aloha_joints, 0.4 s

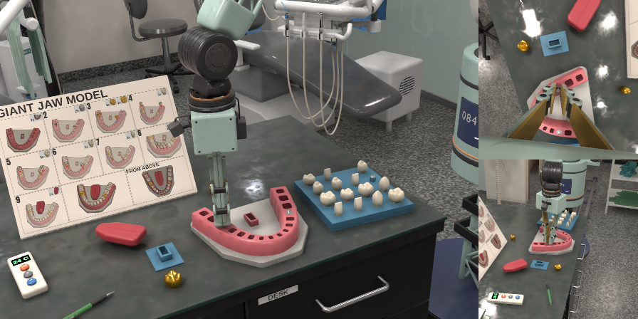R joints -5 54 90 0 36 25, 893 68 77, 0 -1 -100, -34 -94 1, 12. Torso joints 155. Base. Camera 1235 996 689, -35 -83 -45, -91 42 -6
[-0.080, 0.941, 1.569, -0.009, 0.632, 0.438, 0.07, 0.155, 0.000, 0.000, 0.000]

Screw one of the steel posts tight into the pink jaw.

[-0.080, 0.941, 1.573, -0.004, 0.627, 1.104, 0.04, 0.155, 0.000, 0.000, 0.000]
